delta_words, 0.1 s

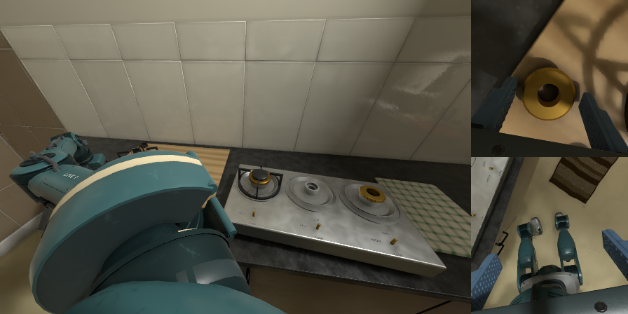R 377 16 4, 0 100 0, 50 0 -87, 110. L -589 462 522, -7 96 26, 96 0 26, 68. Base. Head 60 34. Camera 495, 0 56 83, 100 0 0

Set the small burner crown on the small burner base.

R right 0 L right 1 down 4 near 1
